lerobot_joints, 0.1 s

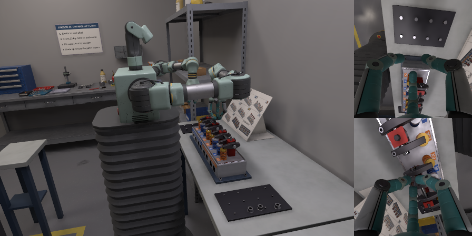R joints 92 10 -87 102 -125 113 108, 427 31 208, 0 -1 -100, -60 80 0, 11, tips 0 -12 146, 12 7 146, -12 8 146. L joints 91 72 -82 124 -126 120 46, 377 359 222, 0 0 -100, 82 57 0, 38, tips 0 27 147, 24 -14 147, -23 -13 147. Torso joints 452. Base. Camera 34 -1056 625, 15 93 -34, 98 -18 -6
{"right_j1.pos": 92.3, "right_j2.pos": 9.7, "right_j3.pos": -87.3, "right_j4.pos": 102.3, "right_j5.pos": -124.6, "right_j6.pos": 113.4, "right_j7.pos": 108.4, "right_grip.pos": 8, "right_thumb_x.pos": 0.0, "right_thumb_y.pos": -12.2, "right_thumb_z.pos": 145.8, "right_index_x.pos": 11.8, "right_index_y.pos": 7.0, "right_index_z.pos": 146.1, "right_middle_x.pos": -12.4, "right_middle_y.pos": 7.7, "right_middle_z.pos": 146.0, "left_j1.pos": 90.9, "left_j2.pos": 72.4, "left_j3.pos": -82.2, "left_j4.pos": 124.2, "left_j5.pos": -125.7, "left_j6.pos": 119.7, "left_j7.pos": 46.3, "left_grip.pos": 27, "left_thumb_x.pos": 0.0, "left_thumb_y.pos": 27.2, "left_thumb_z.pos": 146.7, "left_index_x.pos": 23.8, "left_index_y.pos": -13.5, "left_index_z.pos": 146.8, "left_middle_x.pos": -23.4, "left_middle_y.pos": -13.3, "left_middle_z.pos": 146.7, "t1.pos": 452.1, "forward.pos": 0.0, "left.pos": 0.0, "turn_left.pos": 0.0}

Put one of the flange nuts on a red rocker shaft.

{"right_j1.pos": 92.7, "right_j2.pos": -0.3, "right_j3.pos": -88.0, "right_j4.pos": 92.5, "right_j5.pos": -124.4, "right_j6.pos": 112.1, "right_j7.pos": 105.7, "right_grip.pos": 0, "right_thumb_x.pos": 0.0, "right_thumb_y.pos": 2.5, "right_thumb_z.pos": 137.4, "right_index_x.pos": -7.2, "right_index_y.pos": -4.0, "right_index_z.pos": 134.1, "right_middle_x.pos": 6.9, "right_middle_y.pos": -4.1, "right_middle_z.pos": 133.3, "left_j1.pos": 90.9, "left_j2.pos": 72.4, "left_j3.pos": -82.2, "left_j4.pos": 124.2, "left_j5.pos": -125.7, "left_j6.pos": 119.6, "left_j7.pos": 46.4, "left_grip.pos": 27, "left_thumb_x.pos": 0.0, "left_thumb_y.pos": 27.2, "left_thumb_z.pos": 146.8, "left_index_x.pos": 24.1, "left_index_y.pos": -13.6, "left_index_z.pos": 146.9, "left_middle_x.pos": -23.1, "left_middle_y.pos": -12.8, "left_middle_z.pos": 146.2, "t1.pos": 452.1, "forward.pos": 0.0, "left.pos": 0.0, "turn_left.pos": 0.0}
